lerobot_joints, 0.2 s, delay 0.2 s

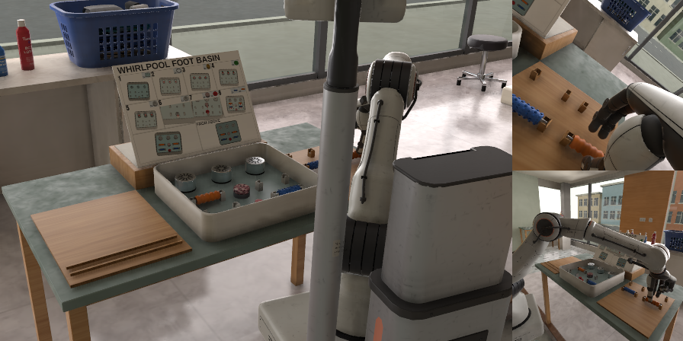R joints 38 33 75 22 59 -84, 692 -341 55, 4 1 -100, 98 19 4, 40, tips 22 36 177, 34 97 178, 9 97 178, -14 57 94, -30 55 85. Torso joints 347. Base. Camera -795 582 754, 84 -34 -42, -36 -93 2
{"j1.pos": 38.1, "j2.pos": 33.3, "j3.pos": 74.9, "j4.pos": 22.4, "j5.pos": 59.1, "j6.pos": -84.0, "grip.pos": 29, "thumb_x.pos": 21.5, "thumb_y.pos": 35.5, "thumb_z.pos": 176.6, "index_x.pos": 33.9, "index_y.pos": 97.0, "index_z.pos": 177.9, "middle_x.pos": 9.3, "middle_y.pos": 96.9, "middle_z.pos": 177.6, "ring_x.pos": -14.0, "ring_y.pos": 57.1, "ring_z.pos": 93.8, "little_x.pos": -30.0, "little_y.pos": 55.3, "little_z.pos": 84.6, "t1.pos": 347.0, "forward.pos": 0.0, "left.pos": 0.0, "turn_left.pos": 0.0}

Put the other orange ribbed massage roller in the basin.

{"j1.pos": 38.1, "j2.pos": 34.6, "j3.pos": 76.2, "j4.pos": 24.6, "j5.pos": 56.6, "j6.pos": -85.5, "grip.pos": 30, "thumb_x.pos": 21.7, "thumb_y.pos": 35.3, "thumb_z.pos": 176.6, "index_x.pos": 33.9, "index_y.pos": 97.0, "index_z.pos": 177.9, "middle_x.pos": 9.3, "middle_y.pos": 97.0, "middle_z.pos": 177.5, "ring_x.pos": -14.1, "ring_y.pos": 57.3, "ring_z.pos": 93.6, "little_x.pos": -30.4, "little_y.pos": 55.3, "little_z.pos": 84.1, "t1.pos": 347.0, "forward.pos": 0.0, "left.pos": 0.0, "turn_left.pos": 0.0}
